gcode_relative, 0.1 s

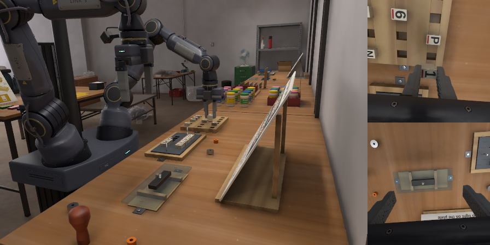R 422 -215 256, 0 0 -100, 0 100 0, 110. L 469 288 77, 0 0 -100, 100 -2 0, 24. Base. Camera 798 -828 361, -37 89 -26, 93 37 -4

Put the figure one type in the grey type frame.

T2 G91 G1 X-8.9 Y-18.5 Z2.5 A0.0 B0.0 C0.0 S12.9
